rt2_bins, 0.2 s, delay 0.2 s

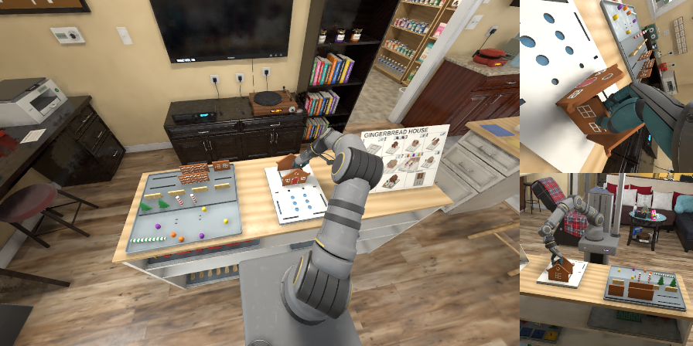R 550 -148 926, 29 -16 -94, 0 99 -17, 2, tips 12 30 104, 20 45 106, 5 46 105. Base. Camera 16 145 1554, 64 -11 -76, -17 -98 0

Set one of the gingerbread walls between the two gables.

0 129 121 128 155 126 126 255 127 128 129 128 128 128 128 128 128 128 128 128
